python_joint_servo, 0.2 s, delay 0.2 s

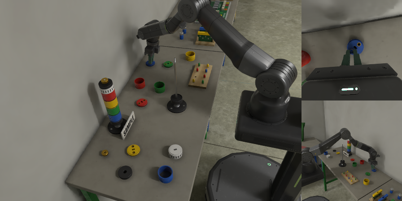R joints 22 69 47 4 55 -20, 711 -315 37, 17 -1 -99, -6 -100 0, 11. Torso joints 520. Base. Camera 200 856 911, 31 -66 -69, -94 -34 -10
arm.servo_j([0.377, 1.199, 0.819, 0.068, 0.960, -0.350])
arm.gripper.move(0.011)
torso.move(0.520)
base.move(0.000, 0.000, 0.000)

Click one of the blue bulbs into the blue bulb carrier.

arm.servo_j([0.378, 1.210, 0.816, 0.071, 0.952, -0.353])
arm.gripper.move(0.000)
